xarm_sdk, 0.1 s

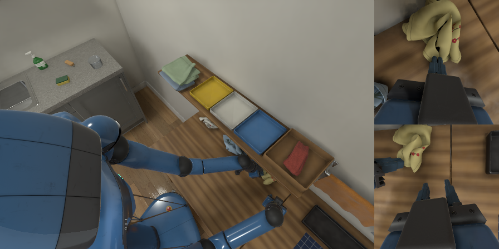R 667 -169 79, 51 23 -83, 41 -91 0, 40. L 714 -11 20, 52 -27 -81, -46 -89 0, 2. Base. Camera 260 -185 1138, 15 52 -84, 91 -41 -9
right.set_servo_cartesian([667.1, -168.7, 79.2, -179.9, -34.0, 24.1])
right.set_gripper_position(364)
left.set_servo_cartesian([713.8, -10.8, 20.0, -179.9, -35.9, -27.2])
left.set_gripper_position(19)
base.move(0.0, 0.0, 0.0)

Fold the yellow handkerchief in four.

right.set_servo_cartesian([674.8, -150.3, 76.2, -179.9, -33.9, 22.4])
right.set_gripper_position(319)
left.set_servo_cartesian([707.2, 3.9, 26.8, -179.8, -35.8, -27.2])
left.set_gripper_position(2)
